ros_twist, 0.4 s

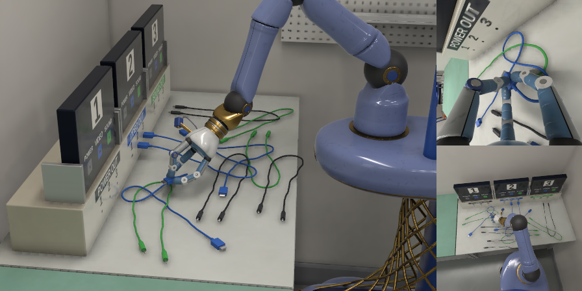R 587 230 851, 60 50 -62, -47 -40 -79, 10, tips 0 -7 141, 15 3 144, -17 3 144. Base. Camera 303 1726 1645, 10 -90 -42, -99 -12 1

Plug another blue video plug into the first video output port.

twist: {linear: {x: 0.045, y: -0.123, z: 0.003}, angular: {x: 0.00, y: 0.02, z: -0.70}}
gripper: {position: 0.000}
thumb: {thumb_x: 0.000, thumb_y: 0.000, thumb_z: 0.000}
index: {index_x: 0.000, index_y: 0.000, index_z: 0.000}
middle: {middle_x: 0.000, middle_y: 0.000, middle_z: 0.000}
cmd_vel: {linear: {x: 0.000, y: 0.000}, angular: {z: 0.000}}
